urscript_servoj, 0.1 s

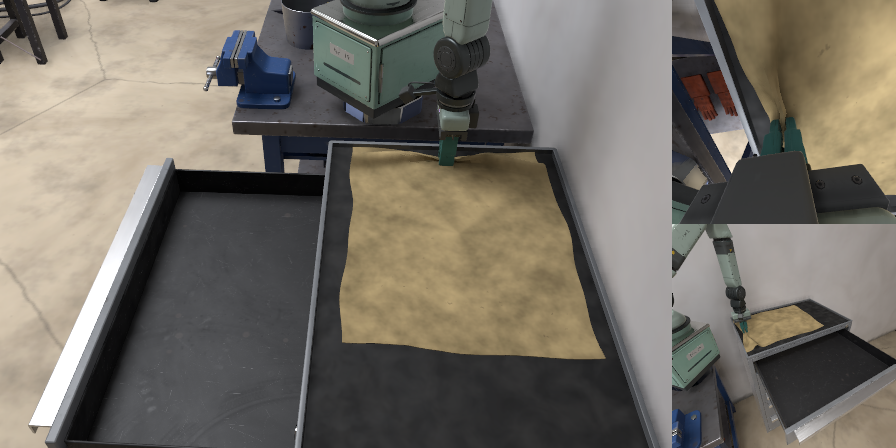R joints 19 43 1 135 -14 1 -50, 305 -132 121, 0 0 -100, 71 -70 0, 8. Camera 885 -938 850, -55 48 -68, 67 75 0
servoj([0.3356, 0.7583, 0.0133, 2.3632, -0.2472, 0.0227, -0.8724])
rq_move(234)

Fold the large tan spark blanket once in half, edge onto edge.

servoj([0.3330, 0.7610, 0.0117, 2.3652, -0.2467, 0.0179, -0.8713])
rq_move(239)
